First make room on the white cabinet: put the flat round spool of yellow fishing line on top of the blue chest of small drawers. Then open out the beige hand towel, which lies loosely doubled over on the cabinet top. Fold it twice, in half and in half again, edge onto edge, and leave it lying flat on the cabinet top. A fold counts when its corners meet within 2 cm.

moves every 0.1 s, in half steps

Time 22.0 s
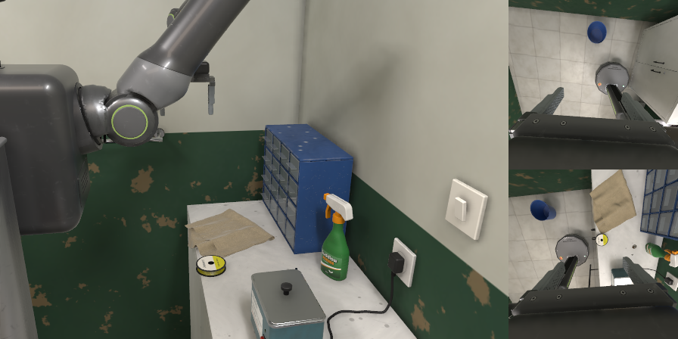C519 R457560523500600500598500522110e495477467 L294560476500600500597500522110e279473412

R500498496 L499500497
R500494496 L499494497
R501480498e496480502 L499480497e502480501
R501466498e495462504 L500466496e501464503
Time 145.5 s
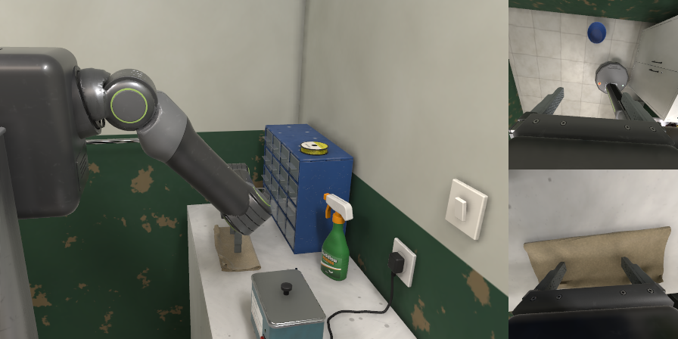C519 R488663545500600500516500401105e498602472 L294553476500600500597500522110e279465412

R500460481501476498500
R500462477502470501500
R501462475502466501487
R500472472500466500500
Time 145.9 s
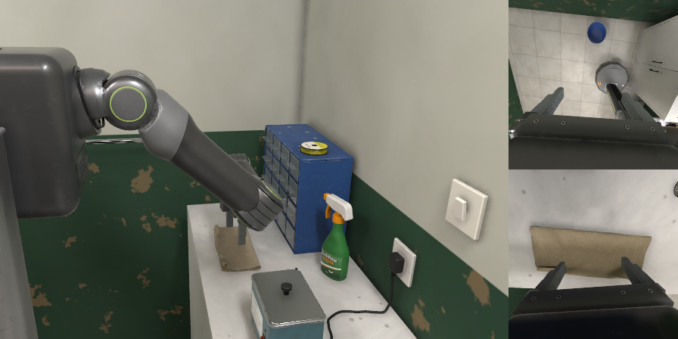C519 R488654540500600501538501408105e504597468 L294553476500600500597500522110e279465412

R500480469500466500460
R502490466500466500500
R501498463500466500460
R501502463500466500461
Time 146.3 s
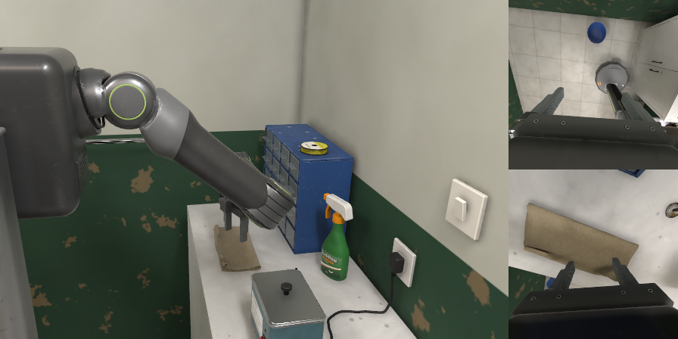C519 R489652533500600501561501421064e508593462 L294553476500600500597500522110e279465412

R501502463498466499460
R501500463498466499463
R500500465500466500465
R500500472500474500500
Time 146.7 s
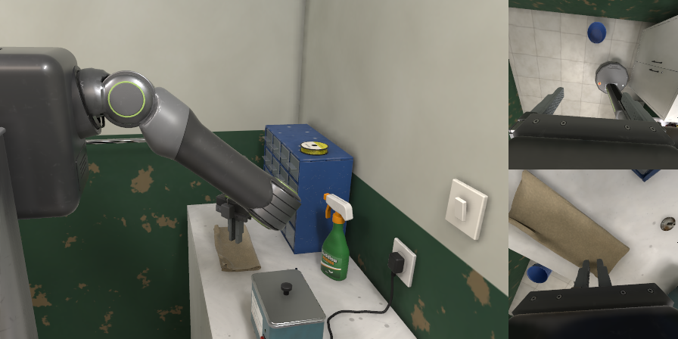C519 R489652526500600501580500440006e511590456 L294553476500600500597500522110e279465412

R501500479499482502500
R499500490
R499500497500498500500
hold
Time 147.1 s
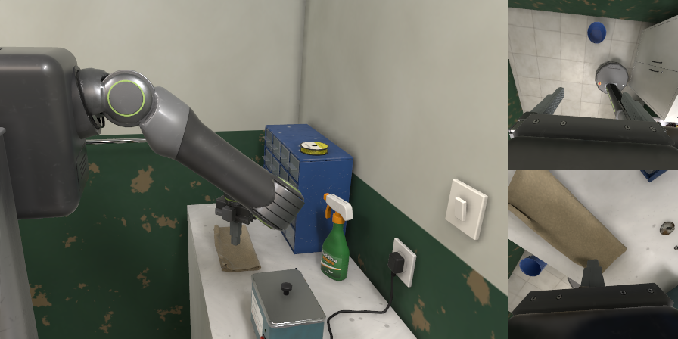C519 R489652523500600500585500447000e512589454 L294553476500600500597500522110e279465412

R499498497
R499500497
R500512493
R501524491
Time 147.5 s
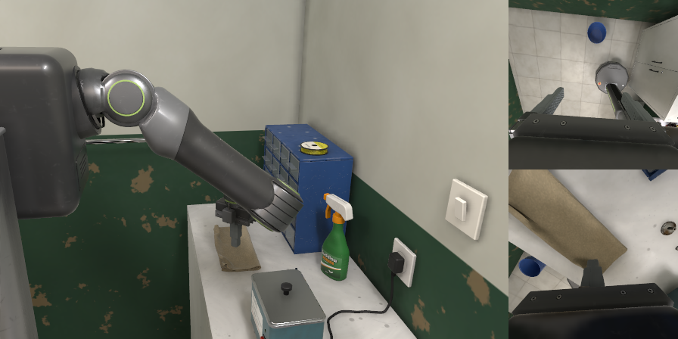C519 R489654523500600500585500447000e512590454 L294553476500600500597500522110e279465412

R500536488
R499542486
R499542483
R498536485
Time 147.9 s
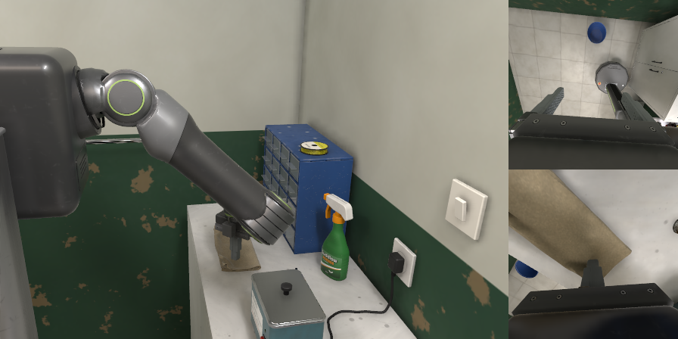C519 R489664520500600500584500446000e507596450 L294553476500600500597500522110e279465412

R493522484
R489508484
R484500481
R483500478
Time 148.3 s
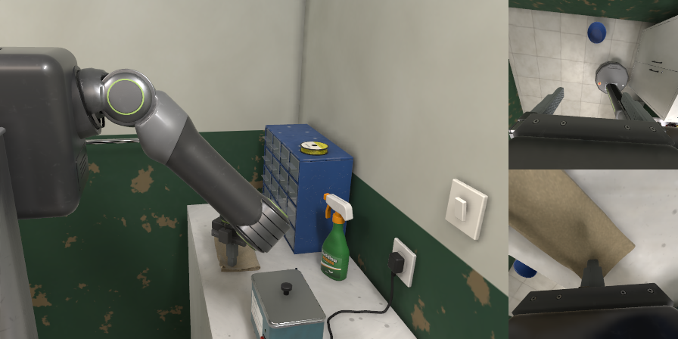C519 R487666517500600500585500447000e505598447 L294553476500600500597500522110e279465412

R482500475
R483498478
R483498478
R481498477
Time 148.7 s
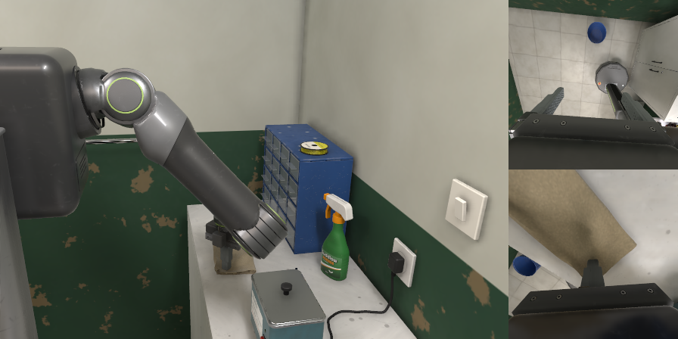C519 R483666512500600500585500447000e504599443 L294553476500600500597500522110e279465412

R481498477
R482498480
R483500478
R483498478
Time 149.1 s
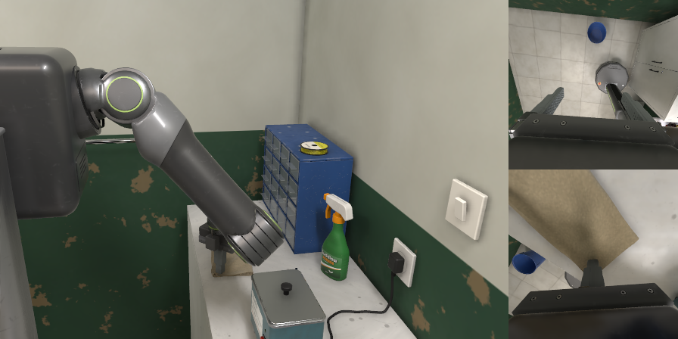C519 R479666507500600500584500446000e502601439 L294553476500600500597500522110e279465412

R485488482
R490474489
R495458504498506499500
R501446522497512498500
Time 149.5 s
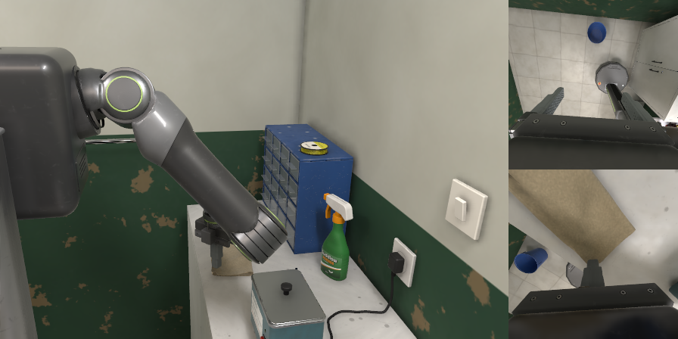C519 R477659507500600500583499444000e503599438 L294553475500600500597500522110e279465412

R504448544497520498500
R505456564497526498510
R506476583498530499507
R507494596500532500508
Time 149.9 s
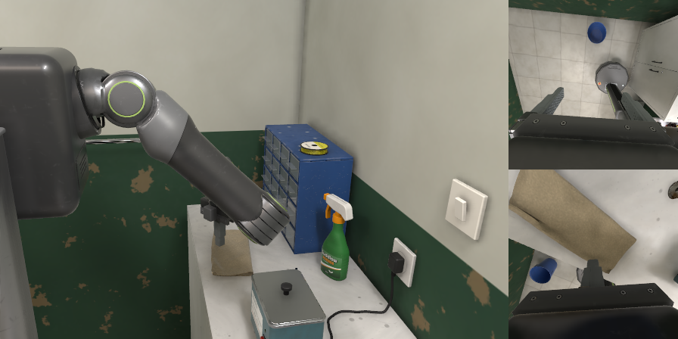C519 R478652523501600497570497428000e505598454 L294553476500600500597500522110e279465412

R507502600502534501500
R507504600503534499509
R505504599503534499500
R505502599503536499503
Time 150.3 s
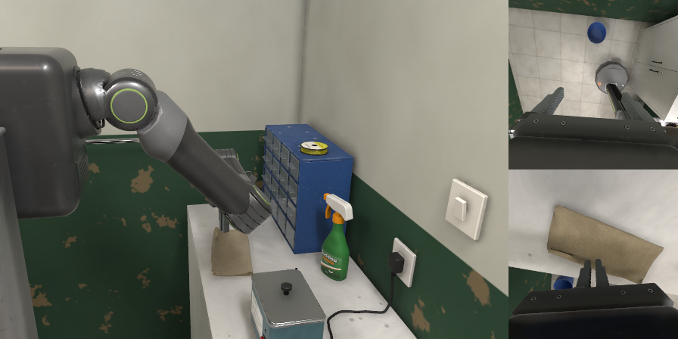C519 R480653546500600498548498412011e497602473 L294553476500600500597500522110e279465412

R505502599503536499500
R507504596504534498500
R507502581504530498500
R505500561503524499500
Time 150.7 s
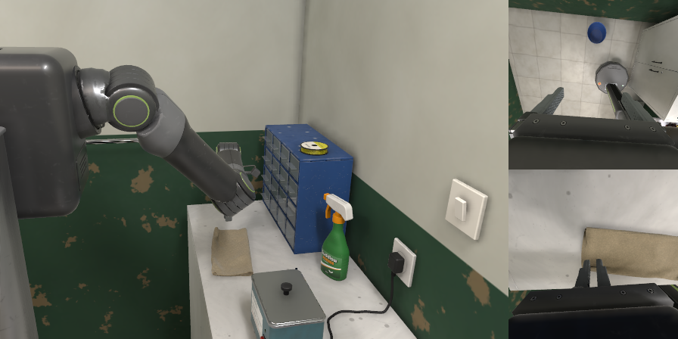C519 R481653566500600499525499403011e488600491 L294553476500600500597500522110e279466412

R504500533503512499500
R500500507503504499503
hold
R500498496
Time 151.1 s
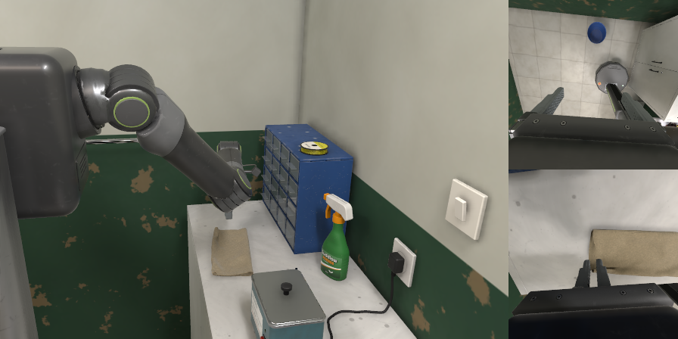C519 R481654568500600500521500402014e486599495 L294553476500600500597500522110e278466411

hold
hold
hold
hold
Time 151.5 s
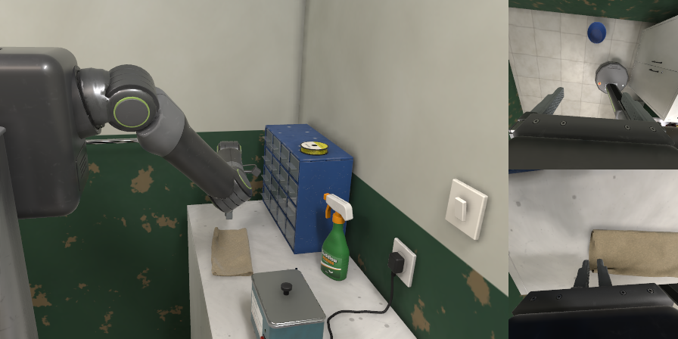C519 R481654568500600500522500402014e486599495 L294553476500600500597500522110e279466412

hold
R499508490500506500500
R498520485500514500497
R496532479500520500500
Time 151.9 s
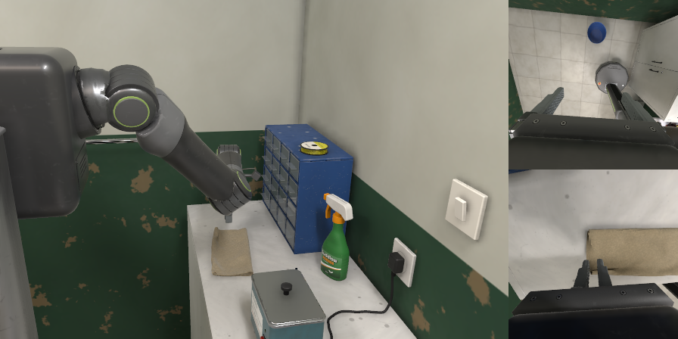C519 R481656567500600500517500401014e486600493 L294553476500600500597500522110e279466411

R496536476500524500500
R496538476500526500500
R495532478500522500500
R489520487500514500500
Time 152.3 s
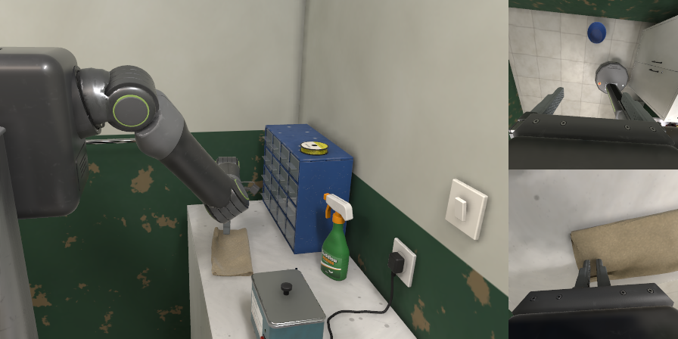C519 R480664562500600500499500400011e484604489 L294553476500600500597500522110e279466411

R483510497
R479502504
R475498506501500498497
R475498506
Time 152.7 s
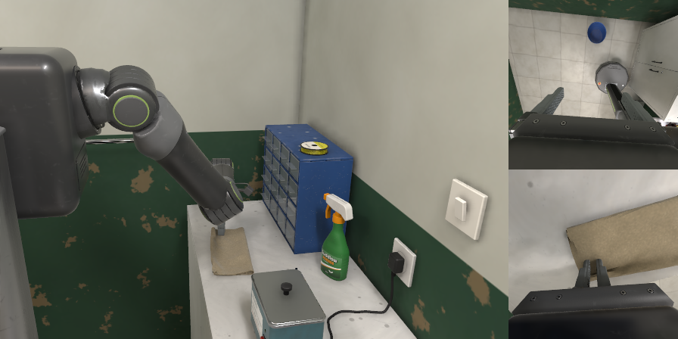C519 R475666563501600500496500400011e481605490 L294553476500600500597500522110e279466412

R475498506
R475498506
R474498505
R475498506500500500504
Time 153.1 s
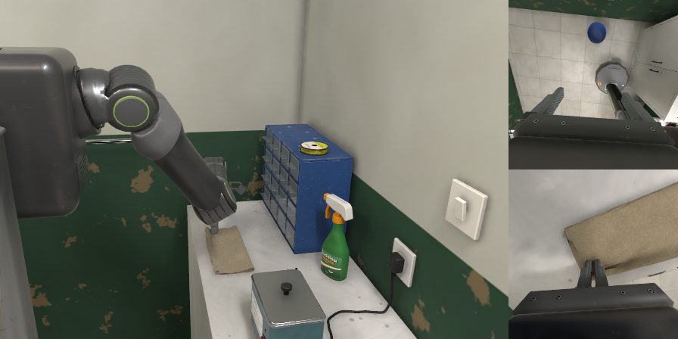C519 R470666565501600500496500400006e477607492 L294553476500600500597500522110e279466411

R475498506
R476498504
R478492505
R485476502
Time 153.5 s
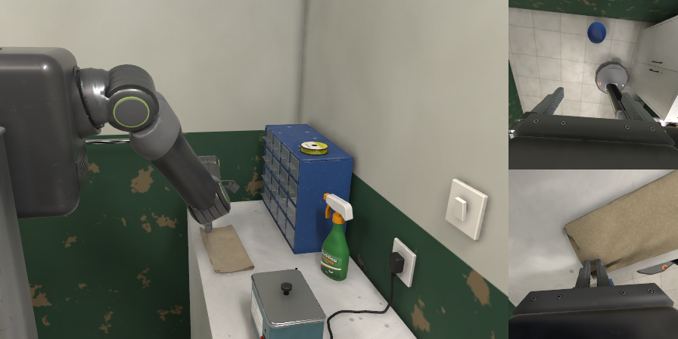C519 R465665566501600500496500400010e473607493 L294553476500600500597500522110e279466411

R495460497
R511450481501496503500
R526444469502492504514
R537440459502488504500
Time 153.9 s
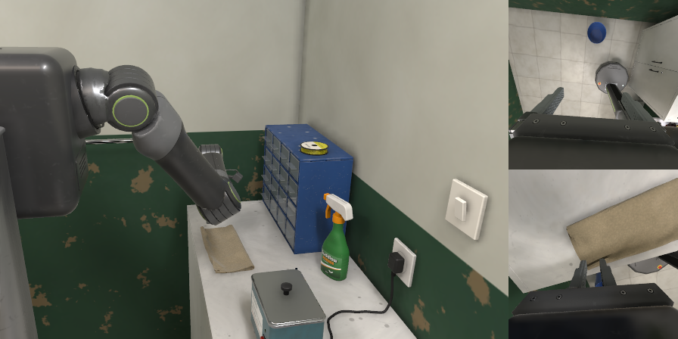C519 R468653562499600501500501400024e480606490 L294553476500600500597500522110e278466411

R541440452501486503525
R543440449499486502500
R546440448500484500536
R547440446498484499500
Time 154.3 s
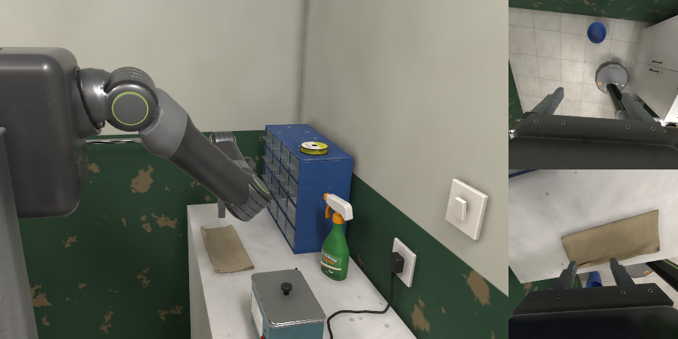C519 R478640551499600501512502401070e497598482 L294553476500600500597500522110e279466412

R545442445498484499527
R539448451499486497500
R531458460499490497500
R518476478498494499500
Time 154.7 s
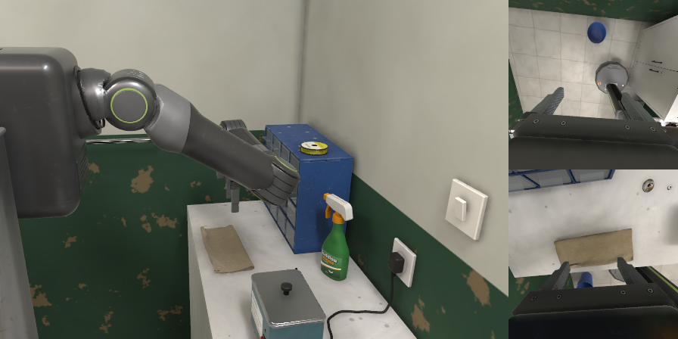C519 R486630542500600501521501402090e512585474 L294553476500600500597500522110e279465412

hold
hold
hold
R494494491504500500503
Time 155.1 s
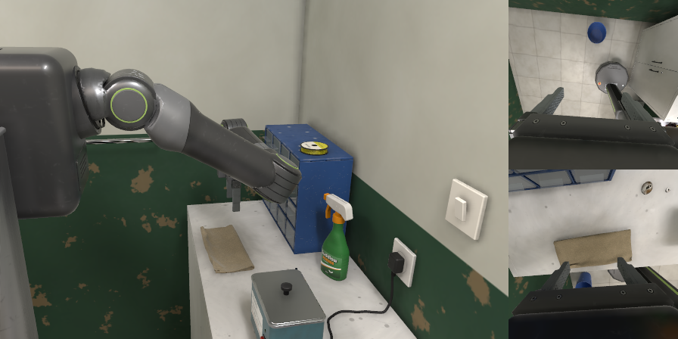C519 R486630542500600500522500402090e513583474 L294553476500600500597500522110e279465412

R486488484509500501507
R475480476517500503500
R465472469523500505513
R459468463526500504500
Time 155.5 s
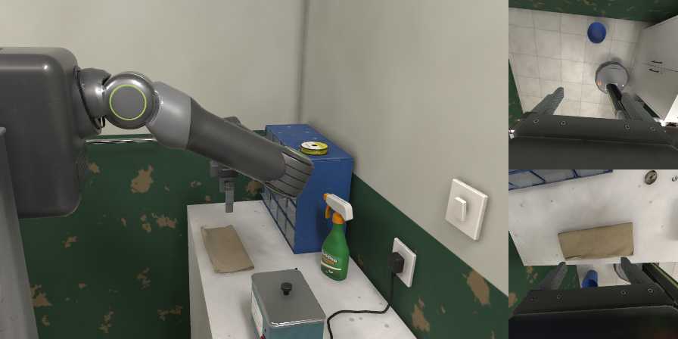C519 R480625537498599514522514403103e518577467 L294553476500600500597500522110e279465412

R455466463527500505505
R455466463528500508500
R458470465525500508500
R467478473517500506500
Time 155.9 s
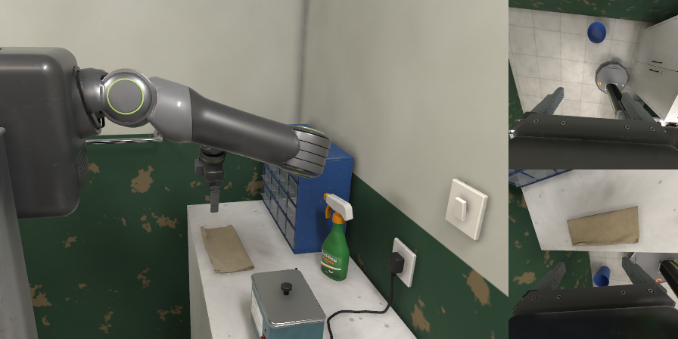C519 R471619529494594533520534408108e525563459 L294553476500600500597500522110e279465412

R478484482511498505500
hold
R498498496
hold
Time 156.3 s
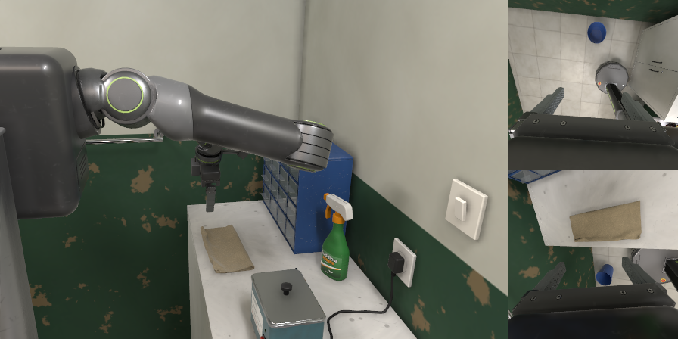C519 R469618528492593537521537410108e526560458 L294553476500600500597500522110e279465412

hold
hold
hold
hold
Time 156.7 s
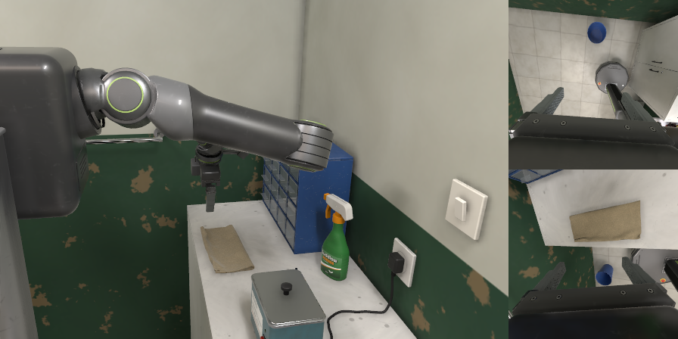C519 R469618528492593536521537410108e526560458 L294553476500600500597500522110e279465412

hold
hold
hold
hold
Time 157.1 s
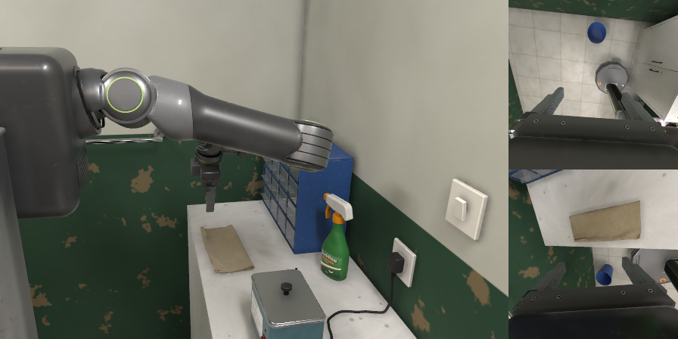C519 R469618528492593536521537410108e526560458 L294553476500600500597500522110e279465412

done
